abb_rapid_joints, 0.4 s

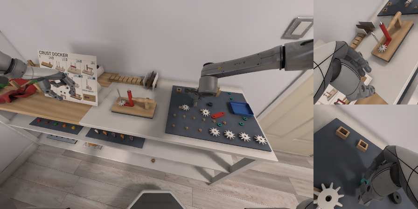R joints 97 59 -111 102 -122 54 -83, 646 -241 23, 0 0 -100, 96 -29 0, 4, tips 17 36 123, 19 65 123, 7 49 68, -11 46 60. L joints 120 107 -130 107 -55 43 144, 511 407 204, 0 0 -100, -78 62 0, 30, tips 15 -28 135, 26 -74 136, 7 -74 135, -11 -44 71. Torso joints 631. Base. Head 0 46. Camera 136 1 530, 70 0 -72, 0 -100 0
T_ROB_R: MoveAbsJ [97.1,58.9,-111.4,101.8,-122.4,54.2,-83.1], vmax, fine, tool0;
T_ROB_R: g_MoveTo 4.5;
T_ROB_R: Set_thumb [17.3,36.4,122.5];
T_ROB_R: Set_index [18.7,65.2,122.9];
T_ROB_R: Set_middle [6.8,48.9,67.6];
T_ROB_R: Set_ring [-10.8,46.3,60.4];
T_ROB_L: MoveAbsJ [119.9,106.9,-129.5,107.3,-54.7,43.3,144.5], vmax, fine, tool0;
T_ROB_L: g_MoveTo 29.9;
T_ROB_L: Set_thumb [14.7,-27.6,134.7];
T_ROB_L: Set_index [25.5,-73.7,135.9];
T_ROB_L: Set_middle [6.7,-73.5,135.4];
T_ROB_L: Set_ring [-10.9,-43.7,71.0];
Set_torso [630.5];
Set_base [0.0,0.0,0.0];
Set_head [0.1,45.7];

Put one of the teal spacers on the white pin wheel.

T_ROB_R: MoveAbsJ [97.8,59.3,-111.2,102.0,-121.5,54.5,-83.8], vmax, fine, tool0;
T_ROB_R: g_MoveTo 0.0;
T_ROB_R: Set_thumb [17.3,42.3,120.5];
T_ROB_R: Set_index [19.4,60.8,121.2];
T_ROB_R: Set_middle [6.9,48.1,68.1];
T_ROB_R: Set_ring [-10.8,45.9,60.7];
T_ROB_L: g_MoveTo 29.8;
T_ROB_L: Set_thumb [14.9,-27.6,134.7];
T_ROB_L: Set_ring [-10.9,-43.8,71.0];
Set_base [0.1,0.2,0.0];
Set_head [0.2,45.6];
